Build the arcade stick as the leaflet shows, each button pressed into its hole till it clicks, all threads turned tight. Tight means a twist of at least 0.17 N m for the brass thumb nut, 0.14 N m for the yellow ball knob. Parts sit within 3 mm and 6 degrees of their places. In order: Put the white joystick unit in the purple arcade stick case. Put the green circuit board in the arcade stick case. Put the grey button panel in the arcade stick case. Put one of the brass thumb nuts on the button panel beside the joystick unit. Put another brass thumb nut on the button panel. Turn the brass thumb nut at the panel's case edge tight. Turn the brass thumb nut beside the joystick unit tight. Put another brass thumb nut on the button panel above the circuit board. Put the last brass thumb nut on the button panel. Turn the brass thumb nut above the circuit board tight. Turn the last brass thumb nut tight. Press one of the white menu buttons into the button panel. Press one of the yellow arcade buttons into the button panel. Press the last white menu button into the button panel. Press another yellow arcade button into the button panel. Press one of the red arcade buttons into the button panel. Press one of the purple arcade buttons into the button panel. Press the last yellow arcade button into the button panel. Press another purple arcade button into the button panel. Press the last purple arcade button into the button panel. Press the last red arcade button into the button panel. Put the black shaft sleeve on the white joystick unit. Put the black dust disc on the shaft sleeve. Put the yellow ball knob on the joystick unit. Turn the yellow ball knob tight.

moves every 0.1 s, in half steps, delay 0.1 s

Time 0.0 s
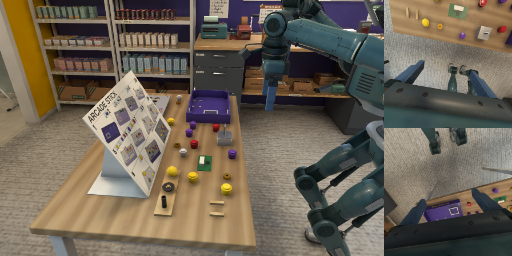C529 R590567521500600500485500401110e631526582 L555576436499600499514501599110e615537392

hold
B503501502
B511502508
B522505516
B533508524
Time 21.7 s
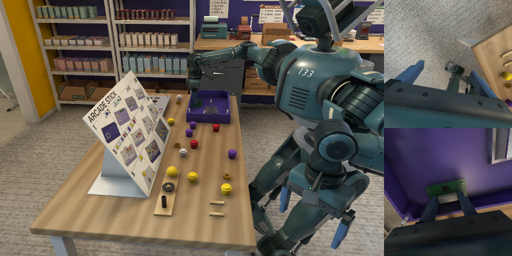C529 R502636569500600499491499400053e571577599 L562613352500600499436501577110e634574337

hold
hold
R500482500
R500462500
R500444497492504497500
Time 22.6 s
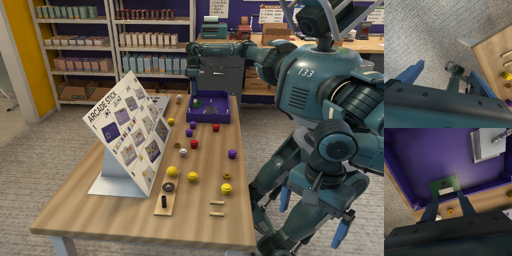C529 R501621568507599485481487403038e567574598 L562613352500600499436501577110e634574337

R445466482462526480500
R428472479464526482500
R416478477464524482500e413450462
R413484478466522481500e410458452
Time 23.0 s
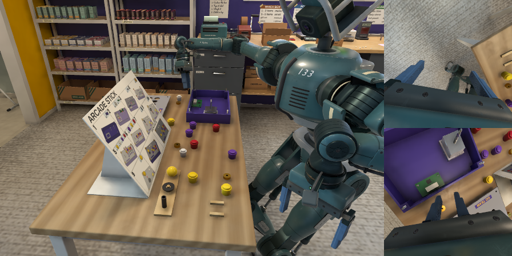C529 R488614563516589456460465415030e551565593 L562613352500600499436501577110e634574337

R417486483471522485500e412472446
R438494485476518489500
R457496489482512494500
R479498494490506497500
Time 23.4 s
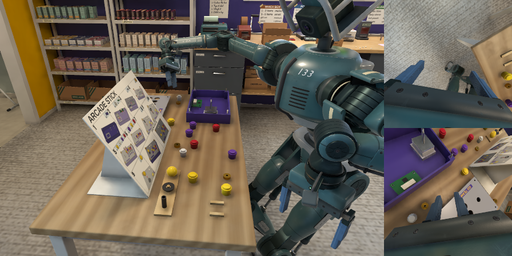C529 R472611560517576437445454430030e536562583 L562613352500600499436501577110e634574337

R491500498
R497500500500502500500
hold
hold
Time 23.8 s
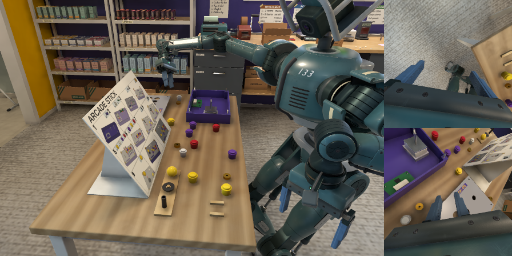C529 R470611559516574435443453433030e535562582 L562613352500600499436501577110e634574337

hold
hold
hold
R502500501
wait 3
R491504498505508497500
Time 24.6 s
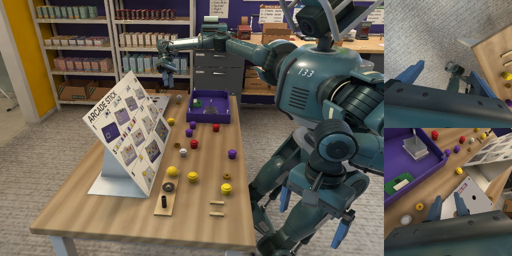C529 R471611559516574435443453432030e535562582 L562613352500600499436501577110e634574337

R482510494512520494500
R471516488522532495500e505500507
R466518486529540492500
R460520483533546490500
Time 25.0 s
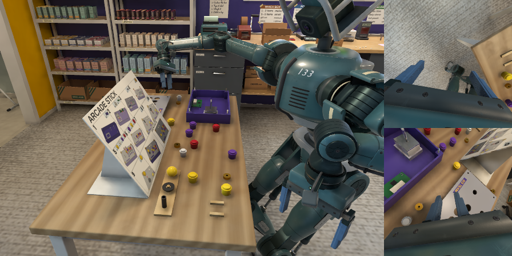C529 R466613558509581442430463439030e536562582 L562613352500600499436501577110e634574337

R457522484534548489500
R457522484534550489500
R458522485536550490500
R458520485536550490500
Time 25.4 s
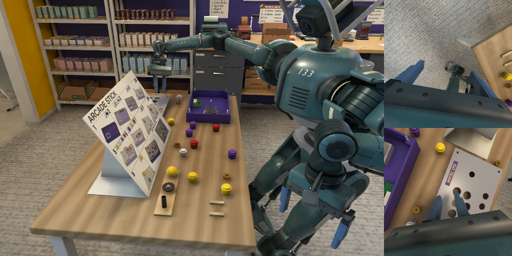C529 R457618554499593463409484461030e531558578 L562613352500600499436501577110e634574337

R461520485534550489500e462496457
R463520486533548490500e456506453
R467520487530544491500
R475512490523534493500
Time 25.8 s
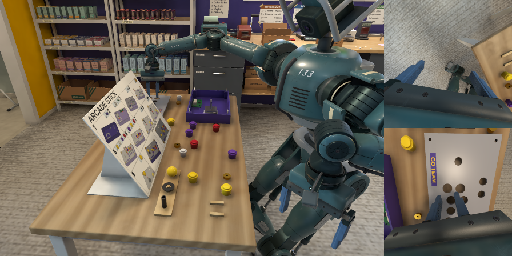C529 R450622552498599486401496489030e524558570 L562613352500600499436501577110e634574337

R484508495517524495500
R491504498508512499500
R497504498504506501500
hold
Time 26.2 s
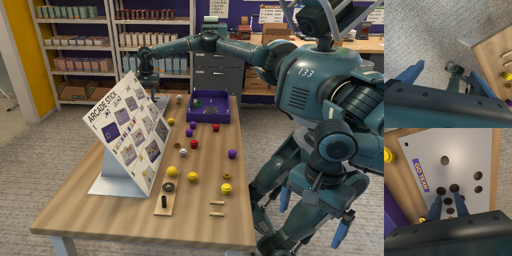C529 R446624550500600499400500508030e519558562 L562613352500600499436501577110e634574337

hold
hold
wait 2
R500516500
R501534498
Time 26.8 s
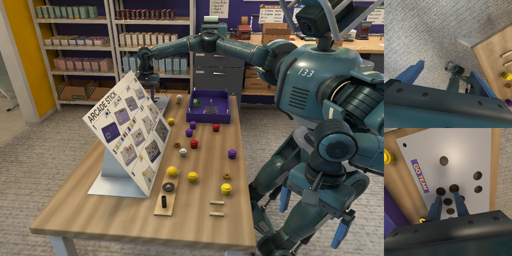C529 R445624550499600500400499509030e519558562 L562613352500600499436501577110e634574337

R501544498500498497500
R500544500
R500540500500500500500
R500532500
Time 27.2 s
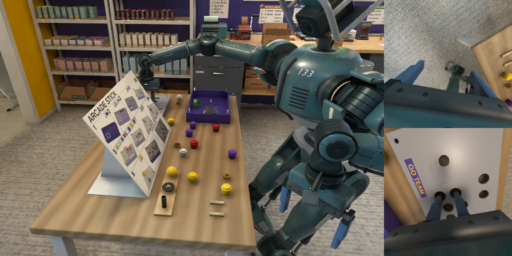C529 R446633550501600500400501508030e517562561 L562613352500600499436501577110e634574337

R501518498
hold
R500500500
R499500502500500500470
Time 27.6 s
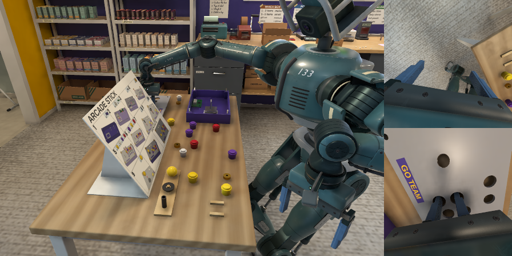C529 R446637550500600500400500509030e517563561 L562613352500600499436501577110e634574337

hold
hold
hold
hold
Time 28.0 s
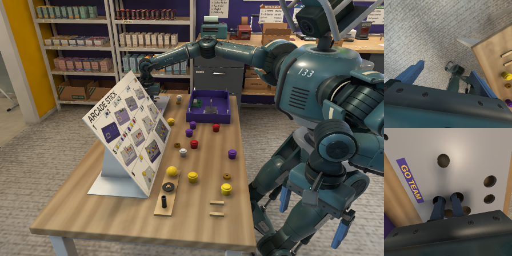C529 R446637550501600500400501509017e517563561 L562613352500600499436501577110e634574337

hold
R500482500
R503462500
R508440499e514478518
R519426502
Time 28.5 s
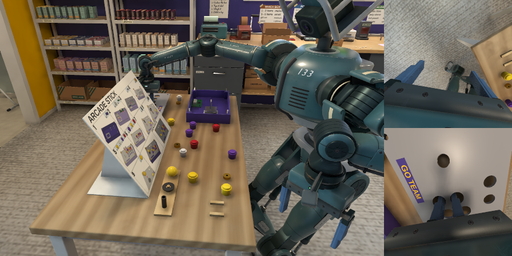C529 R447630550501600500400501509017e519561563 L562613352500600499436501577110e634574337

R536426503
R554436502
R570454504
R578466505
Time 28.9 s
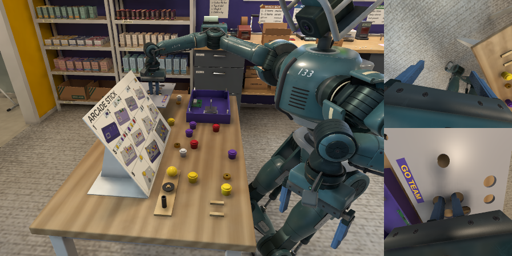C529 R457617550500600500400500509017e528555574 L562613352500600499436501577110e634574337

R583476504500500500500
R584482503
R586490504
R586494504
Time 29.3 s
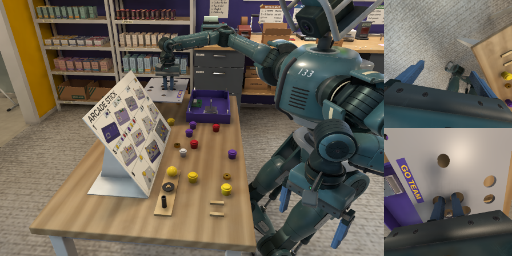C529 R475613551500600500400500509017e542557586 L562613352500600499436501577110e634574337

R586496504
R586498504
R586500504
R585498506
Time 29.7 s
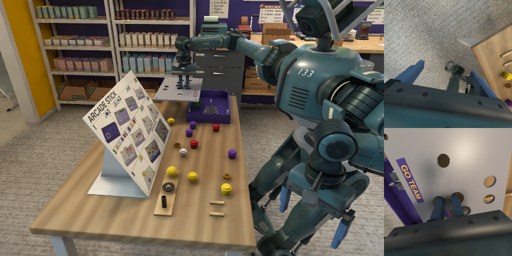C529 R491613552500600500400500509017e552563593 L562613352500600499436501577110e634574337

R585498506
R586500504
R587502502e564558512
R586504504e565554508
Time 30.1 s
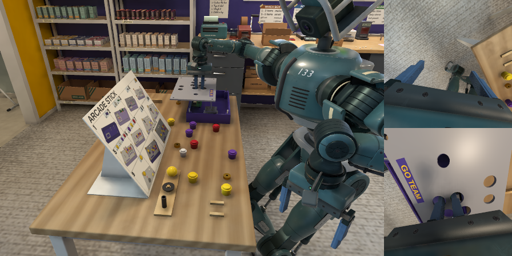C529 R512613553500600500400500509017e569577598 L562613352500600499436501577110e634574337

R576518504e569536506
R563534504e569520506
R537538501e548502504
R513536500
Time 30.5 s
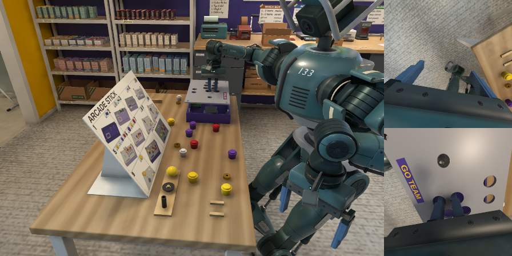C529 R525620554500600500400500509017e582582599 L562613352500600499436501577110e634574337

R500522500500500500500
R499508502
hold
hold
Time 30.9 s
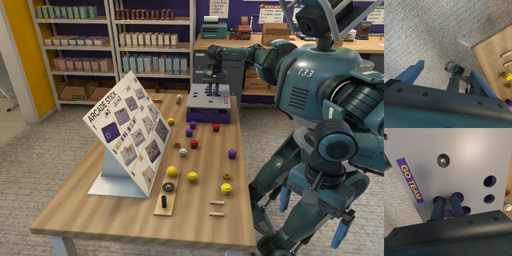C529 R525623554500600500400500509017e583581599 L562613352500600499436501577110e634574337

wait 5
R500502500
R500506500
R500508500
R500508500
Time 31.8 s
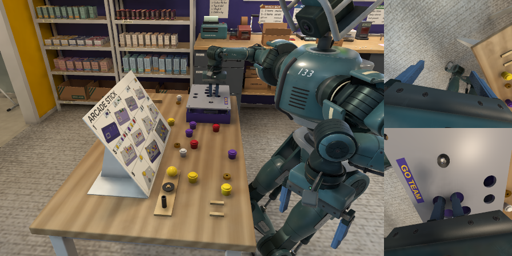C529 R525624554500600500400500509017e583581599 L562613352500600499436501577110e634574337

R500508500
R500508500
R501508498
R501508498
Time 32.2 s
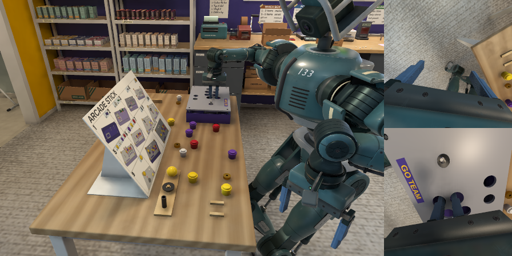C529 R525627554500600500400500509017e584581599 L562613352500600499436501577110e634574337

R500508500
R500508500
R500508500
R500508500
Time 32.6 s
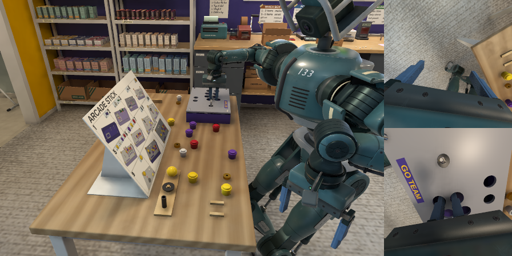C529 R525629554500600500400500509017e584581599 L562613352500600499436501577110e634574337

R500506500
R500502500
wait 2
R500502500500500500512
R500500500
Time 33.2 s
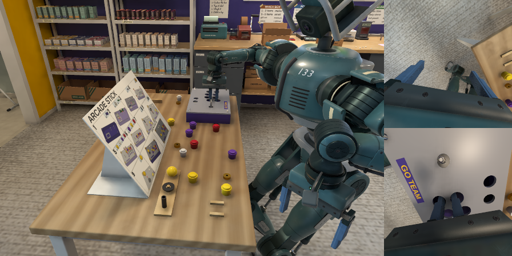C529 R525630554500600500400500509017e584581599 L562613352500600499436501577110e634574337

hold
R500498500
hold
hold
